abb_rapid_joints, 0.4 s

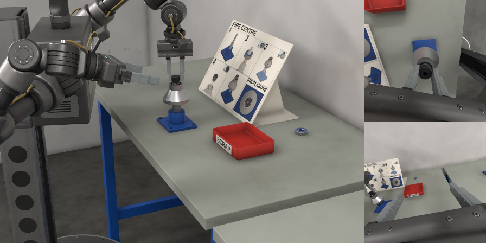R joints 109 120 -49 132 -60 28 -72, 311 -507 322, 91 30 -29, 32 -95 4, 110. L joints 131 -8 -100 95 -69 39 107, 412 -65 169, 0 0 -100, -100 0 0, 28. Torso joints 620. Base. Camera 304 -1870 754, 6 92 -38, 100 -8 -2
T_ROB_R: MoveAbsJ [108.6,120.1,-49.3,132.1,-59.7,27.5,-71.8], vmax, fine, tool0;
T_ROB_R: g_MoveTo 110.0;
T_ROB_L: MoveAbsJ [130.7,-7.6,-100.1,95.4,-69.0,38.5,106.8], vmax, fine, tool0;
T_ROB_L: g_MoveTo 28.4;
Set_torso [619.9];
Set_base [0.0,0.0,0.0];

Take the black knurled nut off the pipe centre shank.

T_ROB_R: MoveAbsJ [108.6,120.1,-49.2,132.1,-59.7,27.5,-71.8], vmax, fine, tool0;
T_ROB_L: MoveAbsJ [129.3,-7.4,-97.7,94.7,-72.7,37.6,153.6], vmax, fine, tool0;
T_ROB_L: g_MoveTo 19.0;
